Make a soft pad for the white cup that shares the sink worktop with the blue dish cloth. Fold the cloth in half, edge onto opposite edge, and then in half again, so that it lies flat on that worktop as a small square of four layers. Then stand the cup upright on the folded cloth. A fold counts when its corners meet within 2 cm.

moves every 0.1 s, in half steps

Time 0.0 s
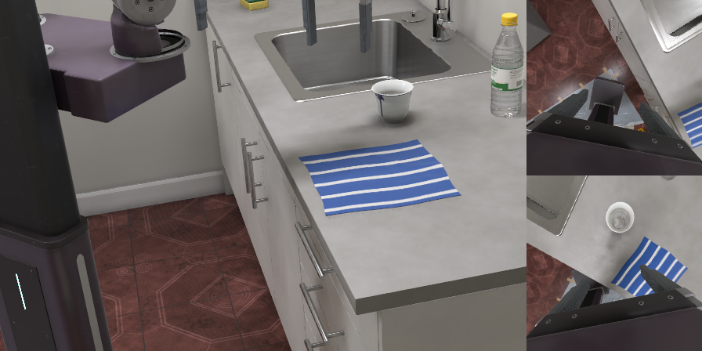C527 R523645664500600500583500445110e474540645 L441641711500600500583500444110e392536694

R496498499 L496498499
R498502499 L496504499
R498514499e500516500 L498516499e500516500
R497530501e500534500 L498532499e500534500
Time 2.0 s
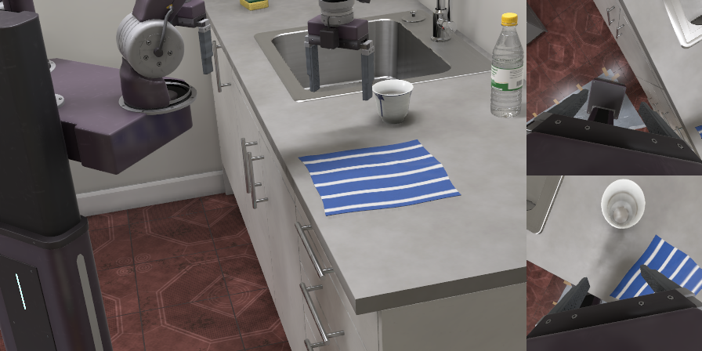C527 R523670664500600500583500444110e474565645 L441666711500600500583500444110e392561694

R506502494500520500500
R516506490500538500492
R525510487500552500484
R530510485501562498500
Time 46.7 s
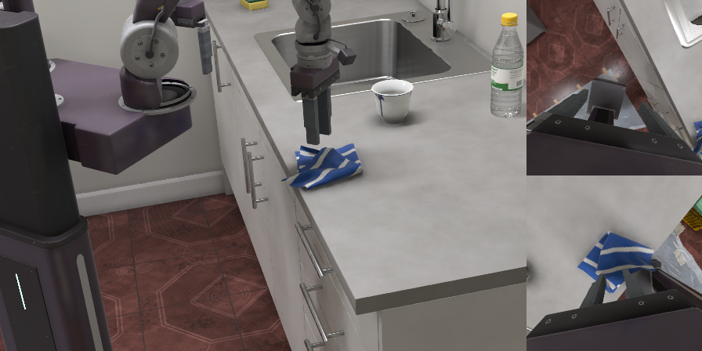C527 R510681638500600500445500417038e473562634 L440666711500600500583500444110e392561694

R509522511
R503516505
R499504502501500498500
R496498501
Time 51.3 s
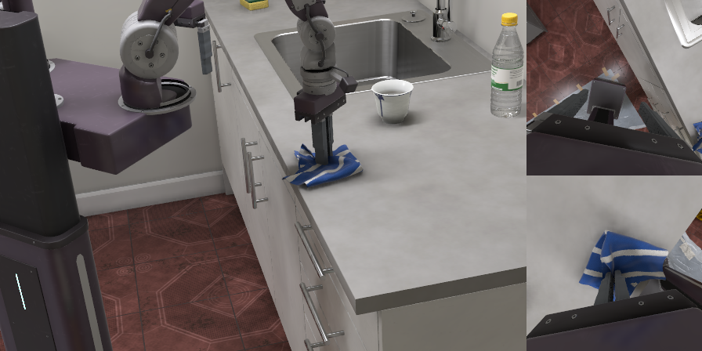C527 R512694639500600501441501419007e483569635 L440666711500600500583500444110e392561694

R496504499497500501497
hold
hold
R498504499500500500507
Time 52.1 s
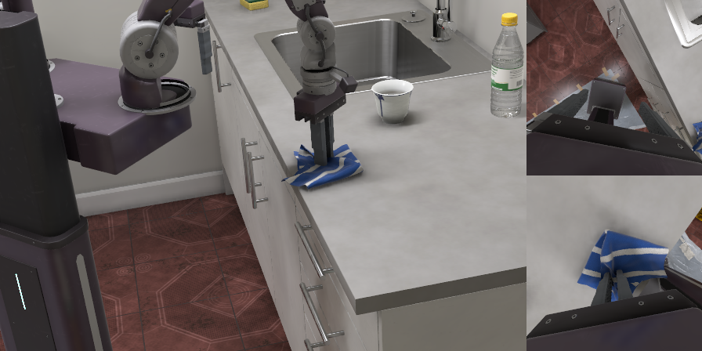C527 R511694639500600500441500419013e483569635 L440666711500600500583500444110e392561694

hold
hold
R498502499
R498502499497500501507
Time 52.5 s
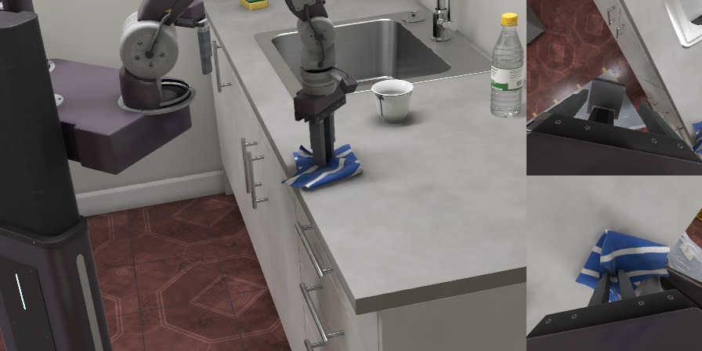C527 R511694639500600501441501419020e483569635 L440666711500600500583500444110e392561694

hold
hold
hold
R497504501500500500507
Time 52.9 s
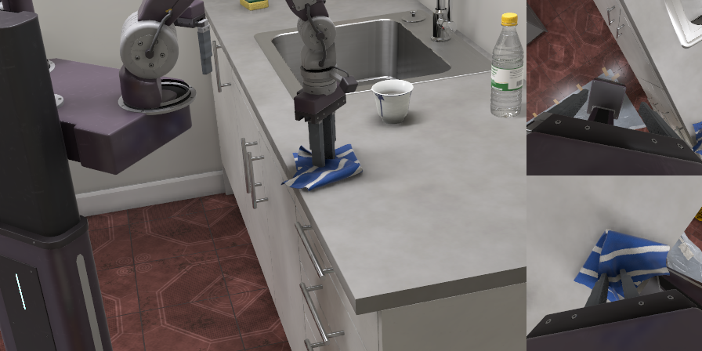C527 R511694639500600500441500419027e483569635 L440666711500600500583500444110e392561694

hold
R498502499
hold
hold
hold
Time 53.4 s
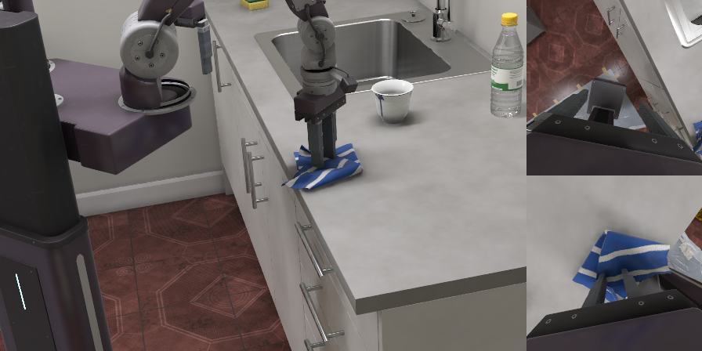C527 R511694639500600500441500419033e483569635 L440666711500600500583500444110e392561694

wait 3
R497500501
hold
hold
R498500499498500499495
hold
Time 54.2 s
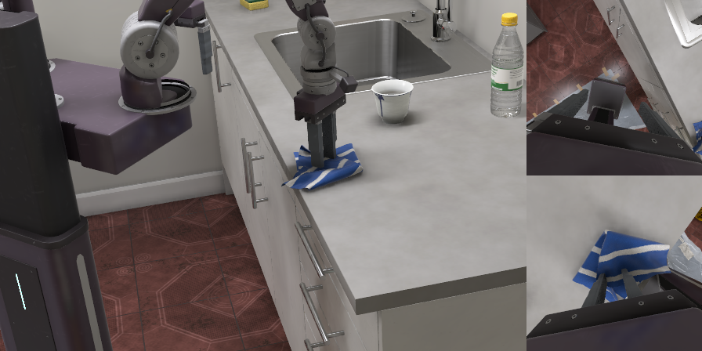C527 R511694639500600500441500419030e483569635 L441666711500600500583500444110e392561694

R497500501500500500500
hold
R498500499500500500495
hold
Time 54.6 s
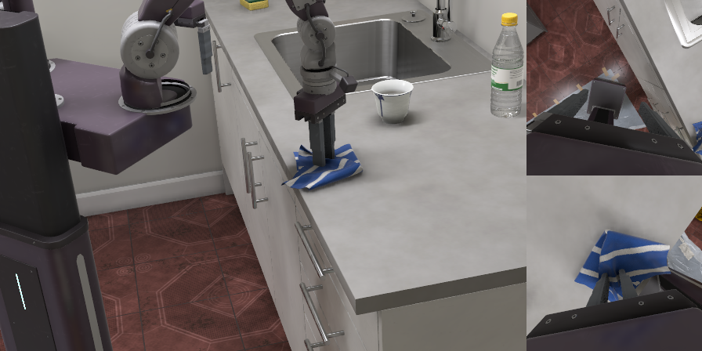C527 R511694639500600500441500419024e483569635 L441666711500600500583500444110e392561694

hold
hold
R498500499500500500495
hold
hold
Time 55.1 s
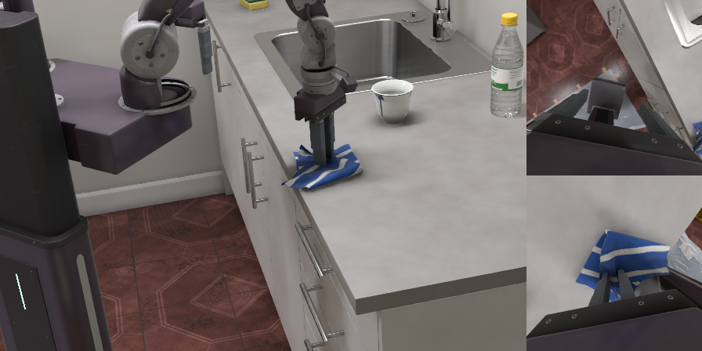C527 R511694639500600500441500419019e483569635 L441666711500600500583500444110e392561694

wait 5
R498498499500500500507
R498500499
R498502499
hold
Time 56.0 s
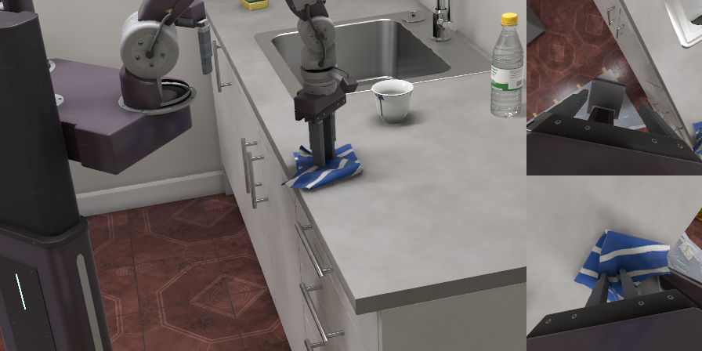C527 R511694639500600500441500419026e483569635 L441666711500600500583500444110e392561694

R498502499498500499508
hold
hold
hold
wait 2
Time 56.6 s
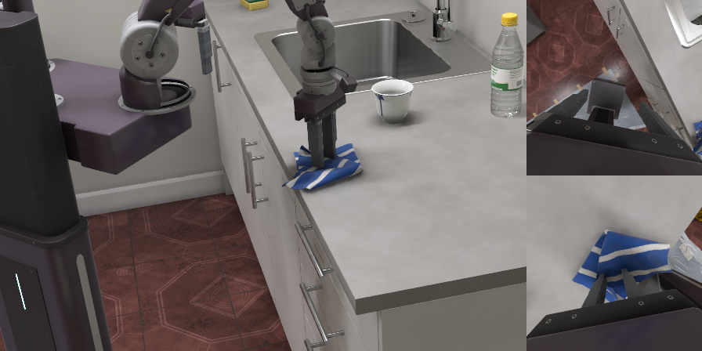C527 R511694639500600500441500419033e483569635 L440666711500600500583500444110e392561694

R498490499
R498480499
R496470499
R495466496500498500487
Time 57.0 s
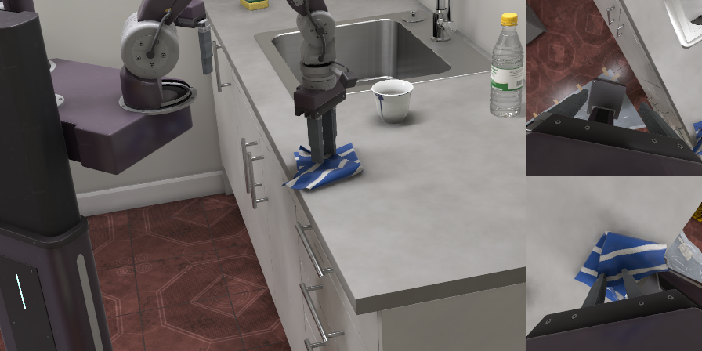C527 R511691639500600500441500419034e480567635 L441666711500600500583500444110e392561694

R492474491500486500500
R490488486500472500475
R489496482500466500500
R490500480500468500492
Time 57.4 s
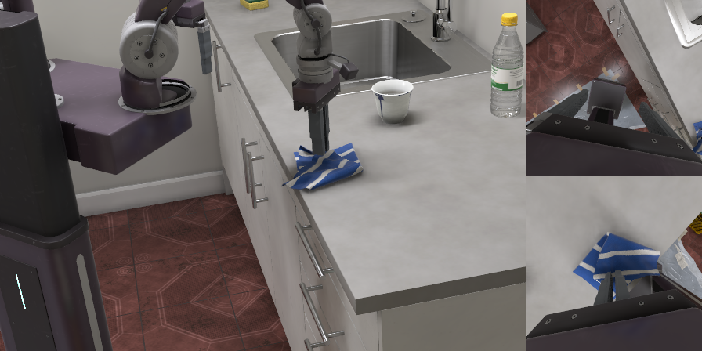C527 R510688637500600500452500412007e477565633 L440666711500600500583500444110e392561694

R490500484500472500500
R491500489500478500500
R494498494
hold
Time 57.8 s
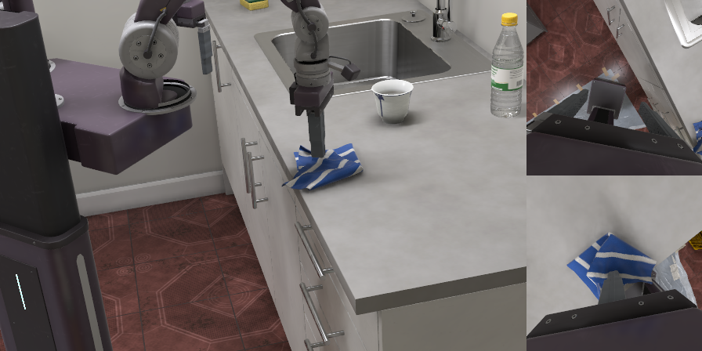C527 R509688633500600500469500405000e477564632 L441666711500600500583500444110e392561694

hold
hold
hold
R497498501500488500510
R499498504500476500509
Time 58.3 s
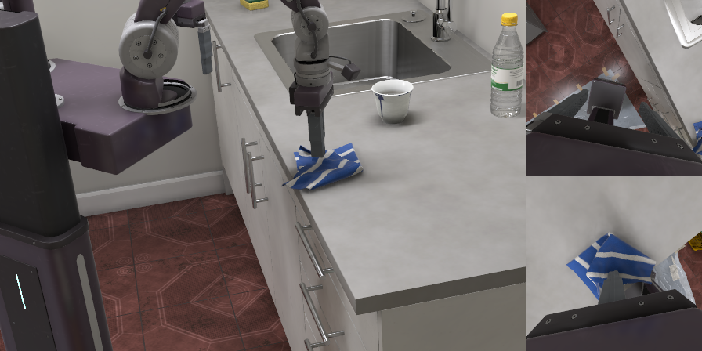C527 R509688633500600500472500404000e477564632 L441666711500600500583500444110e392561694

R498498506500460500500
R498498508500444500504
R495498509500434500500
R494498511500432500510
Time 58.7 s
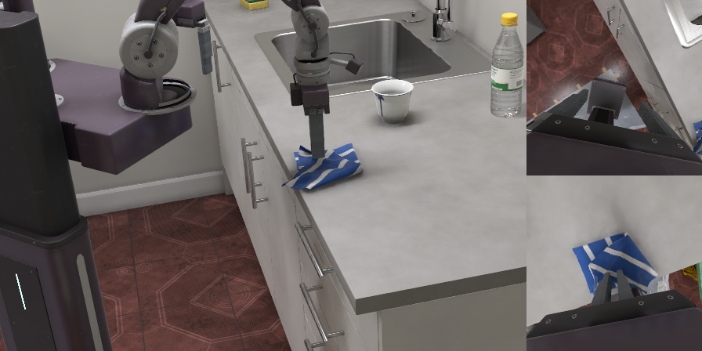C527 R509688635500600500503500400014e477564633 L441666711500600500583500444110e392561694

R496498511500432500500
R497498510500432500506
R497498510500432500500
R496500507500432500505
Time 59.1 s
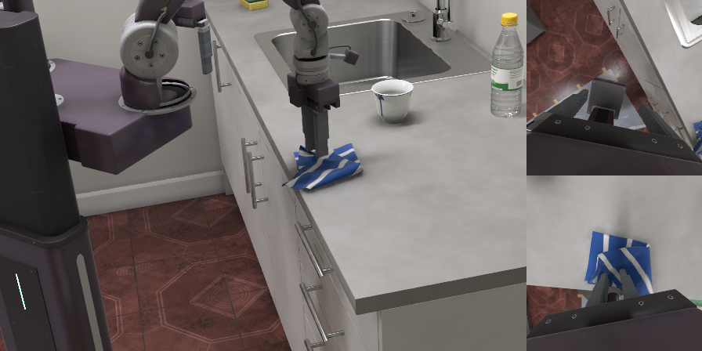C527 R508688637500600500556500417025e477564634 L441666711500600500583500444110e392561694

R496500505500440500500
R496502505500450500500
R496508505500470500500
R496512505500488500500
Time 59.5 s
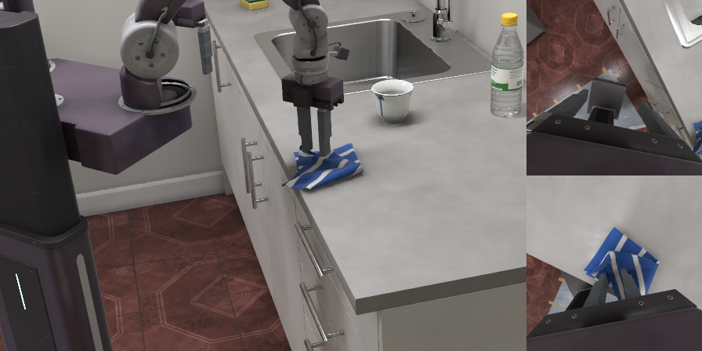C527 R508689638500600500581500442030e477565635 L441666711500600500583500444110e392561694

R497508503
hold
hold
hold
R498502499
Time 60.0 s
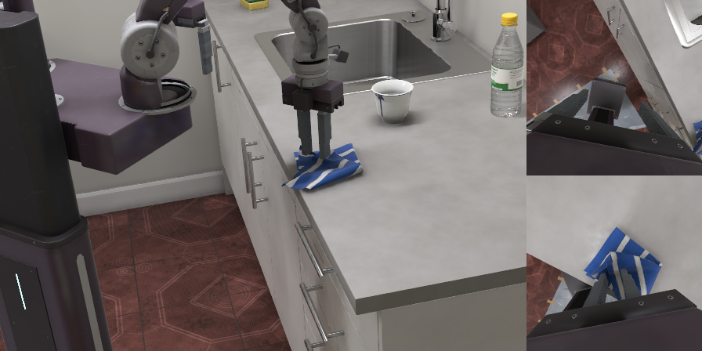C527 R508690639499600500582500442030e478566635 L441666711500600500583500444110e392561694

R497506501
R496508501501502498500
R496510501
R496510501
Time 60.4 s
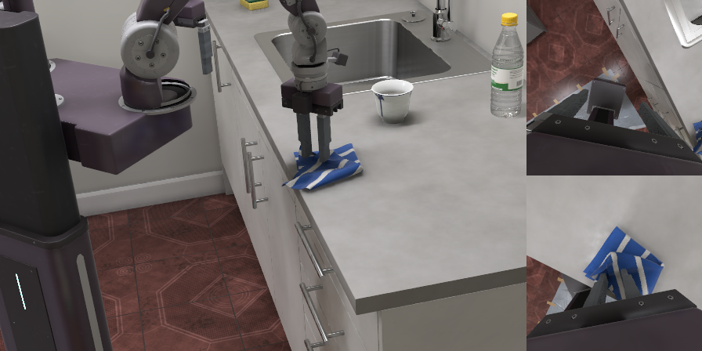C527 R507692639500600500581500442030e480567635 L441666711500600500583500444110e392561694

R495510503
R496508501
R497506501
R498506499
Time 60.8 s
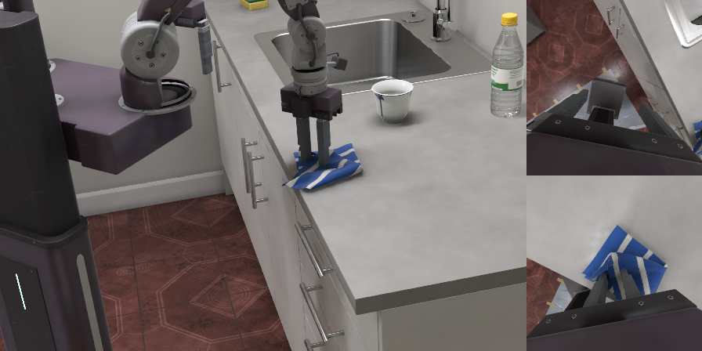C527 R507694639500600500581500442030e481568636 L441666711500600500583500444110e392561694

R498506499
R498498499
hold
hold
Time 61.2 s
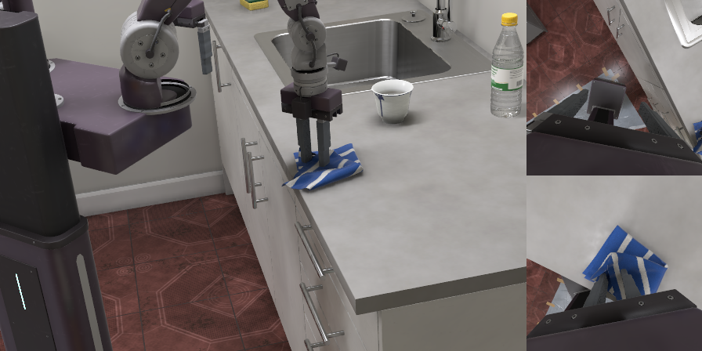C527 R507695639500600500581500442030e481568635 L441666711500600500583500444110e392561694

hold
hold
hold
hold
R497500501502500501500
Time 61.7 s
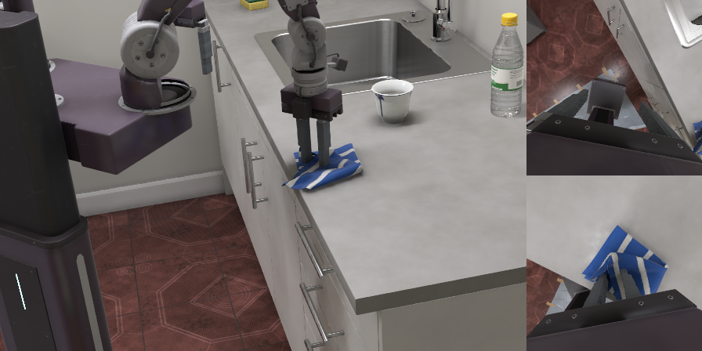C527 R507695639500600500581500442030e481568636 L441666711500600500583500444110e392561694

R497500501503500505500
R498498499503500505500
R498500499503500503493
hold
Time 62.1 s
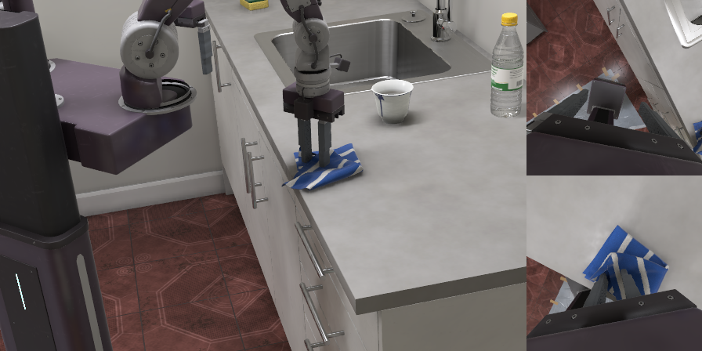C527 R507695639497600502581503442030e482569635 L441666711500600500583500444110e392561694

R501500498500500500490
R504500495500500500490
R506500496500500500491
R506500496
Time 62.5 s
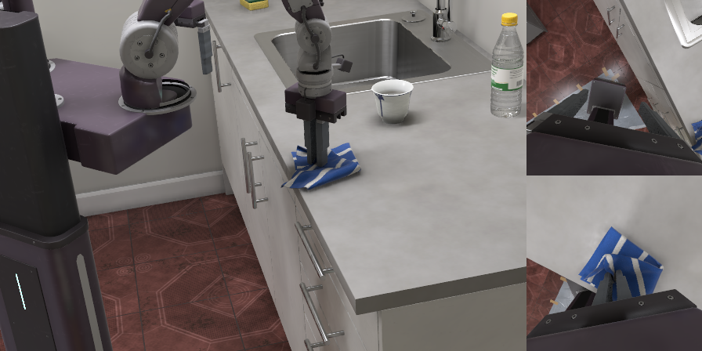C527 R508695638497600502581503442011e482569634 L441666711500600500583500444110e392561694

R503500497500500500497
R503500497
R504500495500500500494
R504502495
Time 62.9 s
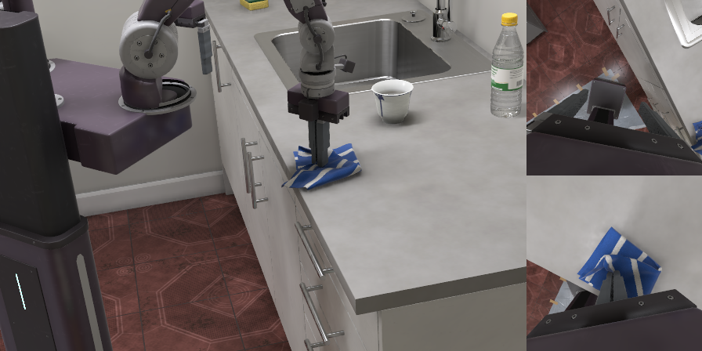C527 R509695637497600502581504442002e483569634 L440666711500600500583500444110e392561694

R504500495
R503500497
hold
hold
